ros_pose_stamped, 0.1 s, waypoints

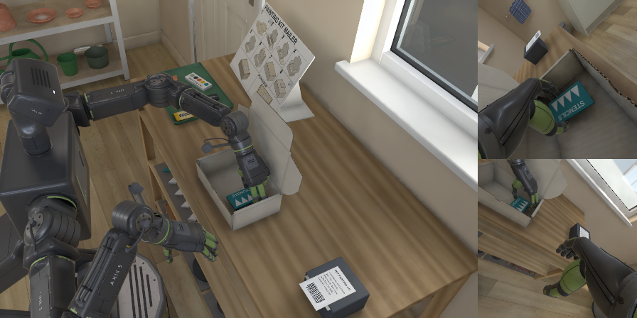R 341 -325 952, 0 -1 -100, 100 8 0, 78, tips 15 1 124, 21 93 126, 4 93 126, -12 94 122, -27 93 108. L 569 -88 835, 11 0 -99, -23 97 -2, 54, tips 15 -12 124, 24 -81 125, 6 -81 125, -10 -43 56, -22 -42 51. Base. Camera 290 -902 1843, 20 68 -71, 97 -26 2
right_pose: {position: {x: 0.3406, y: -0.3254, z: 0.9522}, orientation: {x: 0.677, y: 0.736, z: -0.001, w: 0.003}}
right_gripper: {position: 0.0776}
right_thumb: {thumb_x: 0.0147, thumb_y: 0.0007, thumb_z: 0.1244}
right_index: {index_x: 0.0207, index_y: 0.0935, index_z: 0.1257}
right_middle: {middle_x: 0.0038, middle_y: 0.0931, middle_z: 0.1256}
right_ring: {ring_x: -0.0123, ring_y: 0.0939, ring_z: 0.1218}
right_little: {little_x: -0.0268, little_y: 0.0932, little_z: 0.1077}
left_pose: {position: {x: 0.5687, y: -0.0883, z: 0.8353}, orientation: {x: -0.116, y: 0.992, z: -0.005, w: 0.054}}
left_gripper: {position: 0.0538}
left_thumb: {thumb_x: 0.0147, thumb_y: -0.0123, thumb_z: 0.1243}
left_index: {index_x: 0.0237, index_y: -0.0811, index_z: 0.1255}
left_middle: {middle_x: 0.0059, middle_y: -0.0811, middle_z: 0.1249}
left_ring: {ring_x: -0.0105, ring_y: -0.0430, ring_z: 0.0558}
left_little: {little_x: -0.0222, little_y: -0.0417, little_z: 0.0505}
base: {forward: 0.0000, left: 0.0000, turn_left: 0.000}

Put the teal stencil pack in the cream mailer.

right_pose: {position: {x: 0.3403, y: -0.3262, z: 0.9522}, orientation: {x: 0.677, y: 0.736, z: -0.001, w: 0.003}}
right_thumb: {thumb_x: 0.0146, thumb_y: 0.0005, thumb_z: 0.1244}
right_index: {index_x: 0.0207, index_y: 0.0931, index_z: 0.1257}
right_middle: {middle_x: 0.0044, middle_y: 0.0916, middle_z: 0.1252}
right_ring: {ring_x: -0.0121, ring_y: 0.0926, ring_z: 0.1215}
right_little: {little_x: -0.0272, little_y: 0.0953, little_z: 0.1076}
left_pose: {position: {x: 0.5693, y: -0.0877, z: 0.8161}, orientation: {x: -0.119, y: 0.991, z: -0.005, w: 0.053}}
left_gripper: {position: 0.0392}
left_thumb: {thumb_x: 0.0158, thumb_y: -0.0213, thumb_z: 0.1237}
left_index: {index_x: 0.0233, index_y: -0.0762, index_z: 0.1252}
left_middle: {middle_x: 0.0059, middle_y: -0.0783, middle_z: 0.1248}
left_ring: {ring_x: -0.0107, ring_y: -0.0432, ring_z: 0.0557}
left_little: {little_x: -0.0217, little_y: -0.0417, little_z: 0.0504}
